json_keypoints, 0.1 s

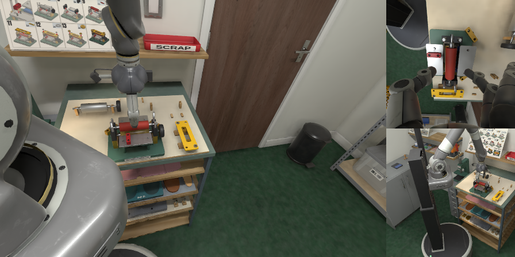R 453 174 963, 0 0 -100, 72 69 0, 66, tips 0 -46 176, 30 124 158, 0 44 178, -30 125 157. Base. Camera 65 -191 1374, 70 26 -66, 45 -88 13
{"arm": {"points": [453.7, 173.7, 1083.4, 422.2, 144.3, 963.4, 484.6, 204.1, 963.5], "thumb": [0.0, -45.9, 175.7], "index": [30.3, 124.1, 157.6], "middle": [0.0, 43.8, 178.4], "ring": [-30.3, 124.6, 157.1]}, "base": [0.0, 0.0, 0.000]}

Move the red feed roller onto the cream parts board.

{"arm": {"points": [453.8, 173.8, 1059.3, 427.2, 149.2, 939.3, 479.8, 199.4, 939.3], "thumb": [0.0, -41.9, 175.7], "index": [30.3, 124.7, 157.3], "middle": [0.0, 37.8, 177.4], "ring": [-30.3, 123.6, 157.1]}}
